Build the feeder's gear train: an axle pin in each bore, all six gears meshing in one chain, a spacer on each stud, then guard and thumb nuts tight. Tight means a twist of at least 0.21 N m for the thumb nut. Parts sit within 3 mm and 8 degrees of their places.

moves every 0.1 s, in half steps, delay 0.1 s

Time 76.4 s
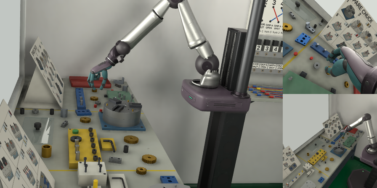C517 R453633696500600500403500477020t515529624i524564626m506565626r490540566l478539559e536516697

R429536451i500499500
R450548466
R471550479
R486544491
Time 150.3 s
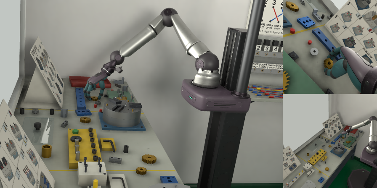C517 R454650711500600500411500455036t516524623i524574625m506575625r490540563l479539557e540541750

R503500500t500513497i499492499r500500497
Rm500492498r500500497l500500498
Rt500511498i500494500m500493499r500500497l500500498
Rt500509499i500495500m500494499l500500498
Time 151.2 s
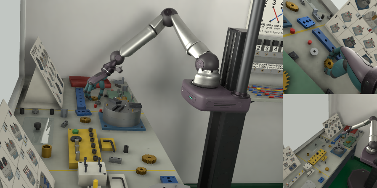C517 R454650711500600500411500455033t515524624i523572625m506574625r490541557l479541551e540541750

Rl500501499
R503498500r499501499
R503492500
R503486500
R501482498
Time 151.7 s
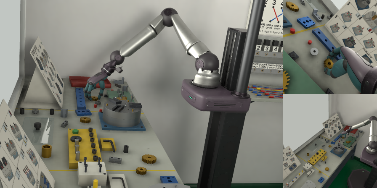C517 R454650711500600500411500455033t515524624i524572626m507573625r490542556l478542551e540541750

R501480498
R501480498
R503478500
R503480500
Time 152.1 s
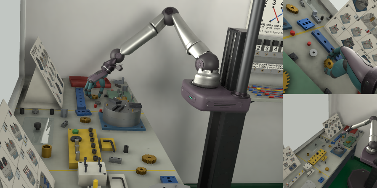C517 R454647711500600500411500455033t515524624i524572626m507573625r490542556l478542551e541540750

R503482500
R501488498
R501492498
hold
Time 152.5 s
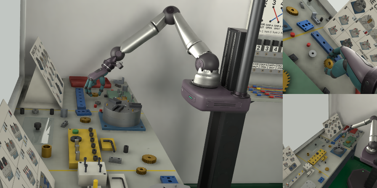C517 R454645711500600500411500455033t515524624i524572626m507573625r490542556l478542551e542538750

hold
hold
R503490500
R506480499
R510466498
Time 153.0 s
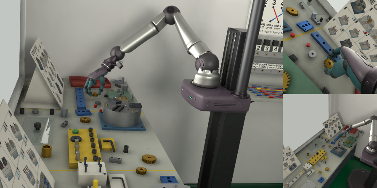C517 R454644711500600500411500455033t515524624i524572626m507573625r490542556l478542551e542538750

R515456494
R522446489500496500500
R534444484500492500500
R549452475500484500500
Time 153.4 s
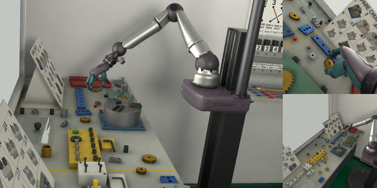C517 R457636710500600500412500453033t515524624i524572626m507573625r490542556l478542551e548533749

R562464469500478500500t502516496r500501500
R571476465500472500500
R575480463500470500500
R575482463498468499500
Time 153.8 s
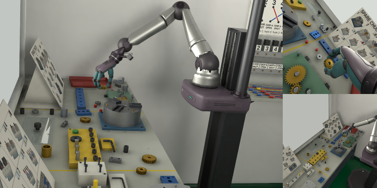C517 R467631705500600501419500442033t516524624i524572626m507573625r490543556l478542551e556531752

R576484462498468499500e544514534
R576486462498470499500e544514531
R576490462500472500500
R576498462500476500500
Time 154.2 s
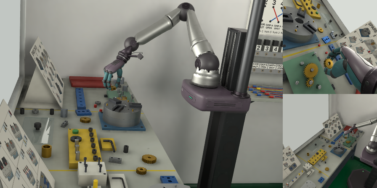C517 R479629698500600500430500429033t516524624i524572626m507573625r490543556l478542551e563533757

R576506462500478500500
R573512462500482500500
R569518464500484500500
R558526470500488500500
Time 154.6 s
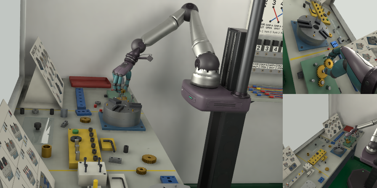C517 R491631692500600501438500421033t516524624i524572626m507573625r490543556l478542551e567532758

R545532477498490499500
R527532486
R514528493
R505520497
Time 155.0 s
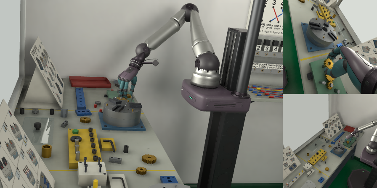C517 R496636690500600500442500419033t516524624i524572626m507573625r490543556l478542551e566533758

R504510498
hold
hold
hold
R500500503
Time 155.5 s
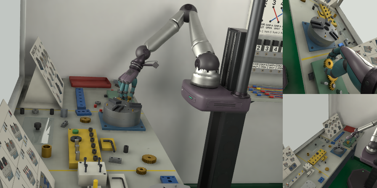C517 R496638689500600500442500419033t516524624i524572626m507573625r490543556l478542551e565534758

R502502504500498503500
R502506507500496503500
R503506505
R502508504
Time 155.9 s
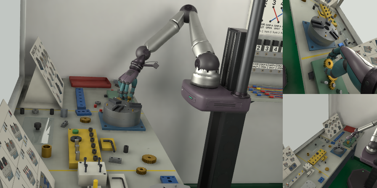C517 R496639690499600500443499418033t516524624i524572626m507573625r490543556l478542551e565535760

R502510501500498500500
R500510500
R500510500
hold
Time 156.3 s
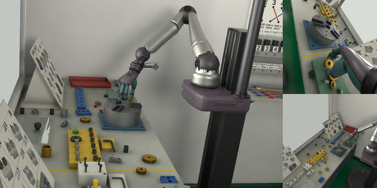C517 R496640691499600500444499417033t516524624i524572626m507573625r490543556l478542551e565536760

hold
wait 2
R501502498
R501504498
R501508498
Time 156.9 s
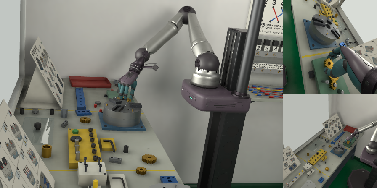C517 R496641691499600500444499417033t516524624i524572626m507573625r490543556l478542551e564537760

R501508498
R503508500
R503508500
hold
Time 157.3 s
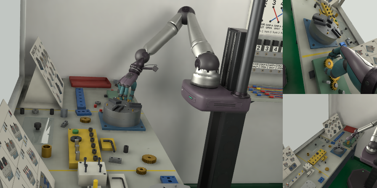C517 R496642691499600500444500417033t516524624i524572626m507573625r490543556l478542551e563537760

hold
hold
hold
hold
R501502498
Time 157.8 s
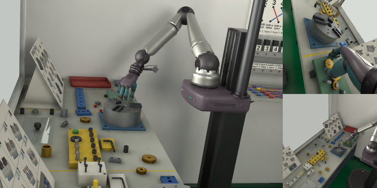C517 R496643691499600500444500417033t516524624i524572626m507573625r490543556l478542551e563538760

R501504498t500516496m499491497
R500506500
R500506500
R502506501
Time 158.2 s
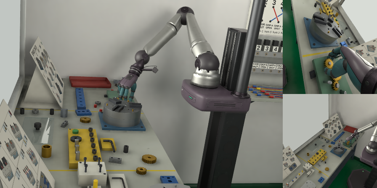C517 R496644691499600500444500417033t516524624i524571626m506573625r490543556l478542551e562538760

R503504500
hold
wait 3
R503502500t500508498i499496499m500495498
Rt501500500i500499500m500499500
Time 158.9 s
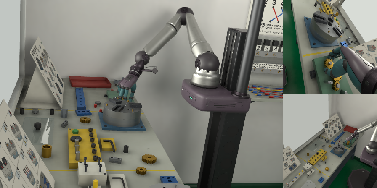C517 R496645691499600500444499417033t516524624i524571626m506573625r490543556l478542551e561538760

Rt500498500i500502500m500502500
Rt500496500i500505500m500504500
Rt500494500i500507500m500506500r500499502l500499501
Rt500494500m500504500r500500504l500498505
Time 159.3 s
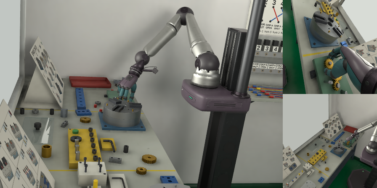C517 R496645691499600500444499417038t515521624i524574625m506576625r490543556l478542551e561538760

Rt500494500i500505500m500501500r500499504l500499504
Rt499495500m500499500r500497504l501498504
R500500500r500498504l501499504
Rt499497501r500499504l501499504
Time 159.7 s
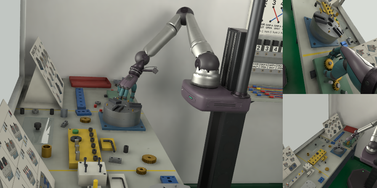C517 R496645691499600500444499417048t515515624i524579625m506578625r490541561l478539555e561538761

R500494500t500500501r500500504l500500504
R501488498t500507500i500497500m500498500r500500502l500500501
R503480500t501512499i499494500m500496499r500501498l500501498
R503472500t501512498i499494499m500495499r500500497l501501497
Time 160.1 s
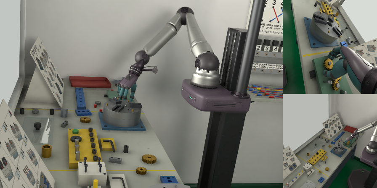C517 R496644691499600500444500417045t515517625i524578625m506577625r490540565l478539559e562538760

R503462500t500497500i500501500m500501500r500500501l500500501
R501454498i500503500r500500502l500500502
R501458498r500500502
R501472498r500500501l500500501
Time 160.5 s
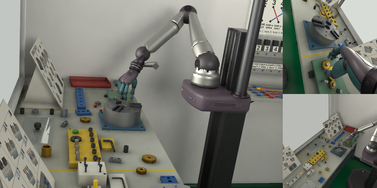C517 R496637691499600500444499417044t515518624i523577625m506577625r490541565l478539559e566535760

hold
hold
hold
hold
R501486496500504500500t500498500i500501500m500502500
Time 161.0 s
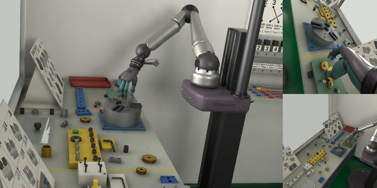C517 R496636691499600500444499417045t515517624i523577625m506577625r490540566l478539560e567535760

R500474490500508500500t500495500i500504500m500505500
R501458477500512500500
R503446461500516500500t500495500i500505500m500505500
R506440440500520500500t500494500i500506500m500506500
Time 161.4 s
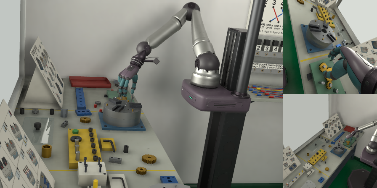C517 R496631689500600500440500420053t515513624i523581625m506581625r490540566l478539560e568531757

R508438418500524500500
R513448399500524500500t500495500i500505500m500505500
R517462385500522500500
R523478379500520500500
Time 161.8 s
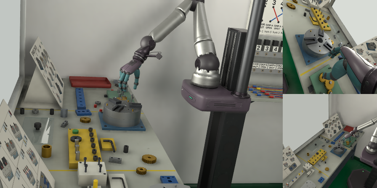C517 R498621673500600500429500429066t515506624i523588625m506588625r490540566l478539560e569514737

R524490380500516500500
R524496390500514500500
R520498400499512502500
R519498412499510502500e500474391
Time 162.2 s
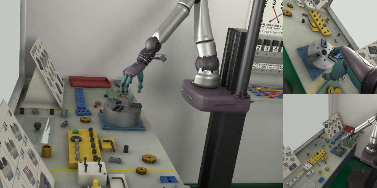C517 R501621657500600501424501435067t515506624i523588625m506588625r490540566l478539560e567506718

R515498422499508502500
R513498431499508502500
R514496436497508500500
R513496438500508500500
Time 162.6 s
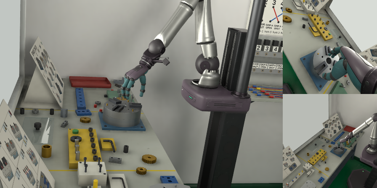C517 R503621644500600501421500439067t515506624i523588625m506588625r490540566l478539560e567502701

R513496441500506500500
R513498441500506500500e514498436
R512498442499506502500e513500441
R512498442499506502500
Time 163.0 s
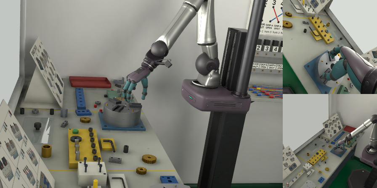C517 R505621634500600500418501442067t515506624i523588625m506588625r490540566l478539560e569501689

R514498433499508502500
R518498416500510500500
R520498400500510500500e513512428
R525502388500512500500e508516424
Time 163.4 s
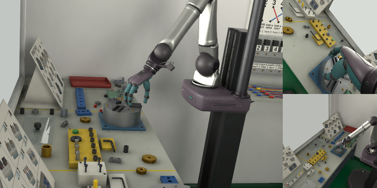C517 R507621620500600500415500447067t515506624i523588625m506588625r490540566l478539560e572502676

R527508382499510502500e504520420
R530514379499510502500
R530518379499508502500
R528518381500508500500
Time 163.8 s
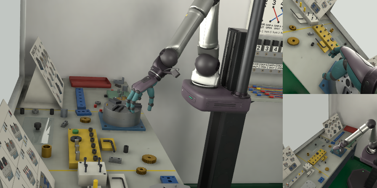C517 R510622603500600500413500451067t515506624i523588625m506588625r490540566l478539560e572504666

R530520379500508500500
R530520379500508500500
R529522376499508502500
R529524376499506502500
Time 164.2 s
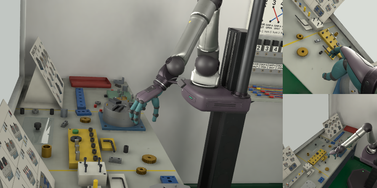C517 R515626581500600500410500456067t515506624i523588625m506588625r490540566l478539560e570512650

R530528382499506502500
R530540392
R528550409
R523560431
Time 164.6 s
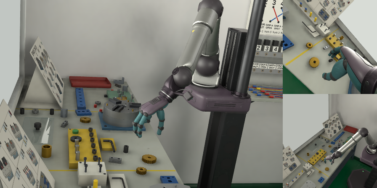C517 R520632562500600501409500458067t515506624i523588625m506588625r490540566l478539560e570521637

R516562456
R508554478
R505542491
R503524500
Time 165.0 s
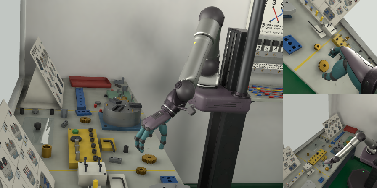C517 R521642556500600500409500458067t515506624i523588625m506588625r490540566l478539560e571528629

hold
hold
hold
hold
hold
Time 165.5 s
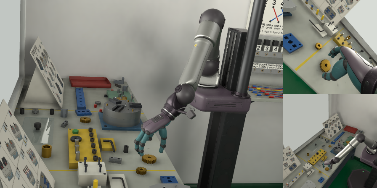C517 R521643556500600500409500458067t515506624i523588625m506588625r490540566l478539560e571529628

R502498504
hold
R501498506
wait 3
R502502501i500499500m500499500
R500508503t500502500
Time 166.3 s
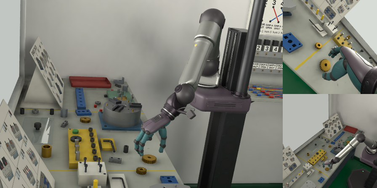C517 R521643557500600500409500458067t515506624i523588625m506588625r490540566l478539560e572529628

R500514503t500506500i500497500m500497500l501500499
R501518506t500502500l501500500
R501522506t500504500i500497500
R502522504t500499500i500499500
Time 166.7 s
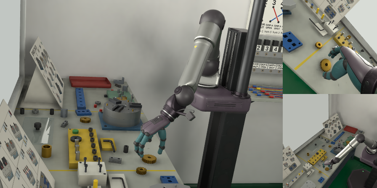C517 R521645557500600500409500458061t515509624i523586625m506586625r490540566l479539559e572530627

R500520503
R500516503
R500514503e492510494
R502510501e493508496
